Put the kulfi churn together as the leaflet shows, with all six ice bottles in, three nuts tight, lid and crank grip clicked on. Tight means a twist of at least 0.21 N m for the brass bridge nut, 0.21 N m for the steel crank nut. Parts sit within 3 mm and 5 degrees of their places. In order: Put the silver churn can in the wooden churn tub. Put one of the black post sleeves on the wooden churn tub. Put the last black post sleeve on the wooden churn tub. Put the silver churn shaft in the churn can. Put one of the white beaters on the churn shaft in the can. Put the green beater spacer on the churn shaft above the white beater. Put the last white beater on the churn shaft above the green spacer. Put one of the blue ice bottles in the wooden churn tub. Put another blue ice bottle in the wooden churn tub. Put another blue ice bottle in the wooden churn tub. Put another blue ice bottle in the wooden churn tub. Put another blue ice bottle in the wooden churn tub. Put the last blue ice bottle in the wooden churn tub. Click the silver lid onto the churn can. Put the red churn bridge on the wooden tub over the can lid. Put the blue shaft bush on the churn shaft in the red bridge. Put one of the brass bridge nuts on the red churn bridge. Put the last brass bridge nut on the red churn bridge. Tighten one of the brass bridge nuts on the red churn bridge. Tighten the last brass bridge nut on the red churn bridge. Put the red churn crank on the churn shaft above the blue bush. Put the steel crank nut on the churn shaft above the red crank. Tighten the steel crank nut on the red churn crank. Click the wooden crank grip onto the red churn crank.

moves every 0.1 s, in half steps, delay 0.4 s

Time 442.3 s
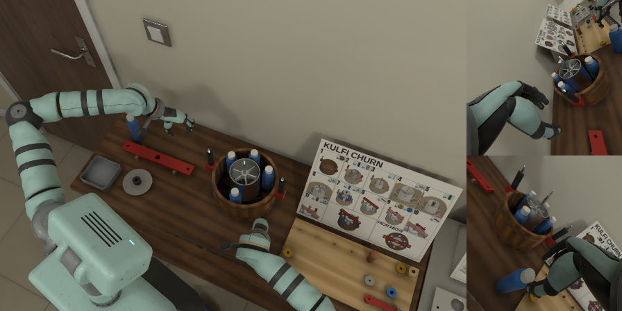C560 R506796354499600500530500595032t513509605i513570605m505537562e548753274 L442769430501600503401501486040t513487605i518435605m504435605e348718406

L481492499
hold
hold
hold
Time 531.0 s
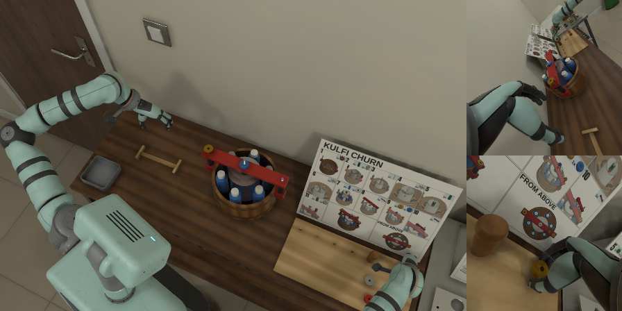C560 R619833339499600500566501575031t513517605i518561605m503561605e548779274 L428766432501600503400501502062t512498605i518423605m504423606e340734403

Rt501509498i500496499m500499499
Rt501513496i500493497m500497498
hold
Rt500511497i499492498m500495498
Rt500509498i499494499m501496499
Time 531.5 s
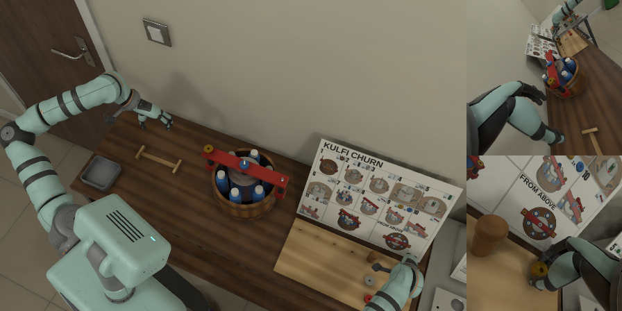C560 R619833339499600500566501575025t513519605i518557606m503557606e548779274 L428766432501600503400501502062t512498605i518423605m504423606e340734403

hold
hold
R496478499500496500500 L503500497500492500500t500497500i499505500m500505500
R492458500500492500500 L509502495500484500500t500491500i499511500m500511500
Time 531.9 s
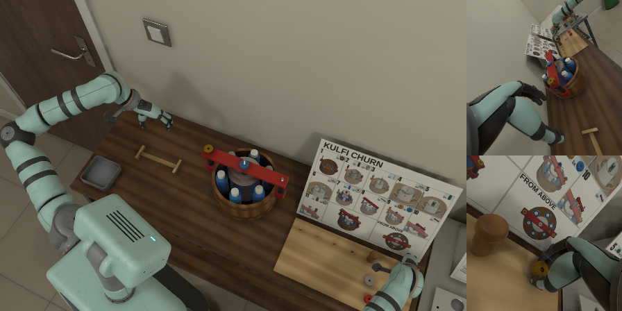C560 R619833339499600500566501575024t513521604i518557605m503557605e548779274 L428766432501600503400501502062t512498605i518423605m504423606e340734403

R476448511502484499500 L513500494500476500500t500490500i500511500m500511500
R462444520502476499500 L515502494500470500500t500491500i500504500m500505500
R457448523500470500500 L519504492499466498500t500502500i500501500
R455456524500466500500t501511498i500493499m500495499 L521504494499464498500t500496499i500506499m500504499
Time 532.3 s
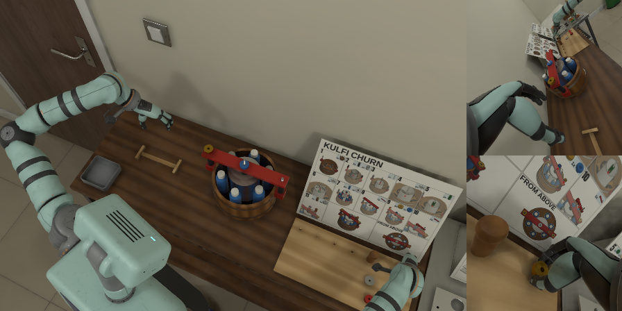C560 R619832339499600500565501576024t513521604i518557605m504557605e548778274 L429767432501600503400501500061t512498605i518424606m504424606e340734403

R450460527501464502500t501512497i500492498 L521504494502464499500t500500499i500502500m500502500
R442462530501462502500t501513497i500491498m500494498 L521502494502464499500t500496500m500502500
R439458535501462502500 L519502494500462500500t501493499i500503499m500502499
R437454540501464502500i499492498 L519504494500462500500t500498500i500499500m499500500
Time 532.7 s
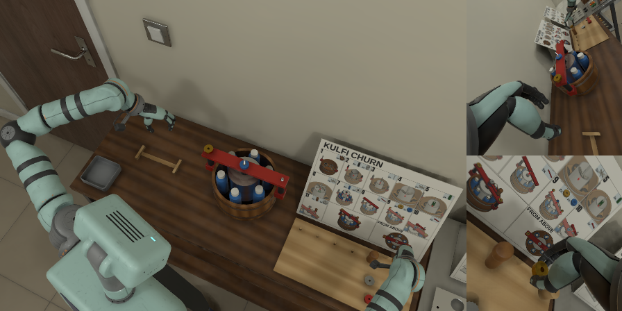C560 R611820344500600500549500587024t513521604i518557605m504557605e549775269 L433768431500600502403501475044t512490605i518433606m504433606e341734404

R433454543500464500500 L520506496500464500500i500499500
R431458541500462500500 L520506496500464500500m500499500
R433460541501462502500 L519504494500464500500
R435462540499464502500 L519504492500464500500t500501500
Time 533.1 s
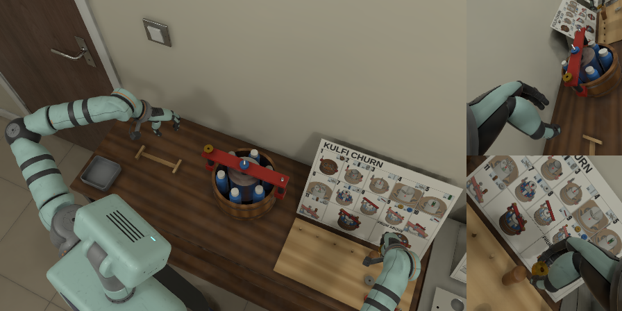C560 R600813350499600500526500596023t513521604i518556605m503557605e549773270 L437769430499600503412500452037t513486604i518436605m504436605e344734406

R437458540501464502500 L519504494502464499500
R437454541501464502500 L519504494502464499500
R435454542500464500500 L519504492500464500500
R435456540500464500500 L517504493500464500500
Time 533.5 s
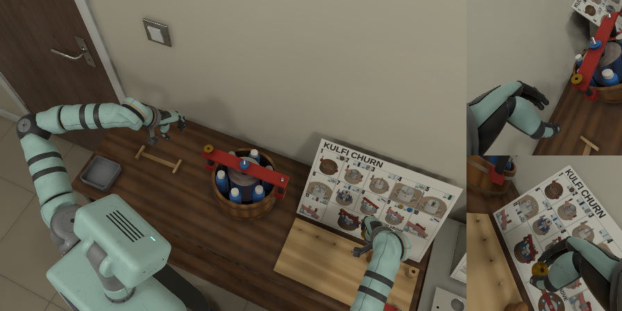C560 R586804359499600500499500600023t513521604i518556605m503557605e550772274 L442771430498600502429500429037t513485604i518436605m503436605e351735410

R434456536500464500500 L517504493500464500500
R433456534501464502500 L519502492500464500500
R431456535501464502500 L519502492500464500500
R430456537500464500500 L521504494502464499500
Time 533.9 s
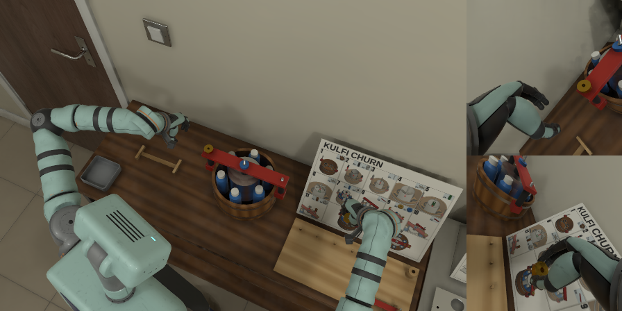C560 R572795369499600499471500596023t513521604i518556605m503557605e549769283 L447773429497600502451500413037t513486604i518436605m504436605e360734414

R432456537500464500500 L522504496502462499500
R435454536500464500500 L521504494500462500500
R437456535500464500500 L519504494500464500500
R437460535501464502500 L519504494499466498500
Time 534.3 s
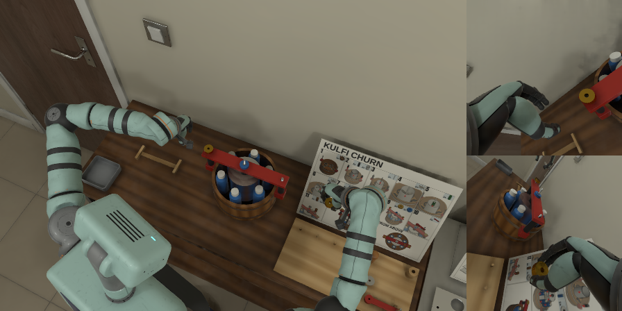C560 R557786377499600499446500584023t513521604i518556605m503557605e548765293 L451774427497600501477500403037t513486604i518436605m504436605e371731416

R439468535500464500500 L519502494499464498500
R444476531500464500500 L519502494500464500500
R451490525500464500500 L519502492500464500500
R458502519502466499500 L518502491500464500500e557464475
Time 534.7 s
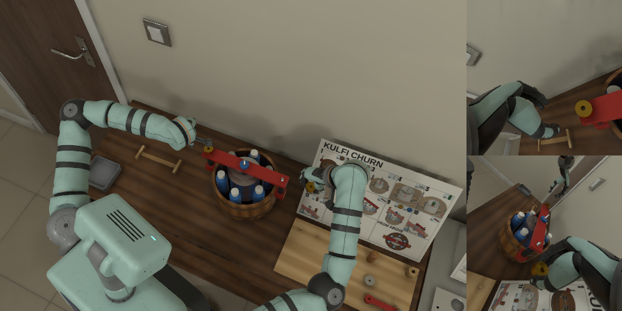C560 R543777386500600499425501566023t513521604i518556605m503557605e543758307 L456776427497600500506500400037t513486604i518436605m504436605e383726416

R467516516502468499500 L518504491501466502500e560450463
R476528511500470500500 L518504491500466500500e562440450
R485532506500476500500 L515502494502464499500e563444444
R490530501500482500500 L513502496502464499500e563460446
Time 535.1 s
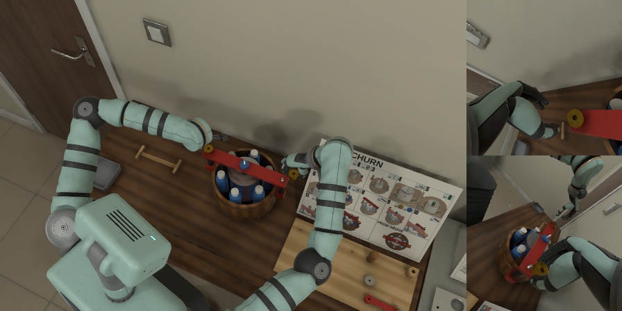C560 R530773393500600498409500542023t513521604i518556605m503557605e536753319 L460777426498600498533499406037t513486604i518436605m504436605e395721413

R495516497t502511498i499493498m500495498 L513506496500466500500e562474450
Rt502509498i499495498m500496498 L513510494500468500500e560486455
L508508493500476500500e549494462
Rt500510498m501497499 L501506496500484500500e532500476
